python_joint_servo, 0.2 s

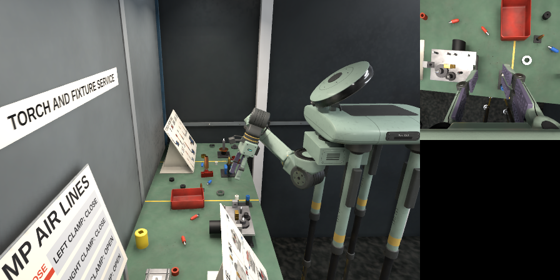R joints 57 109 -44 128 -65 103 77, 552 84 192, 34 9 -94, 8 -99 -6, 49. Torso joints 616. Base. Camera 659 1122 730, 0 -94 -35, -100 0 -1
arm.servo_j([1.002, 1.903, -0.768, 2.228, -1.126, 1.791, 1.345])
arm.gripper.move(0.049)
torso.move(0.616)
base.move(0.000, 0.000, 0.000)

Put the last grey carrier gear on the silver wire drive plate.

arm.servo_j([1.003, 1.902, -0.766, 2.229, -1.126, 1.790, 1.345])
base.move(-0.012, -0.026, 0.002)
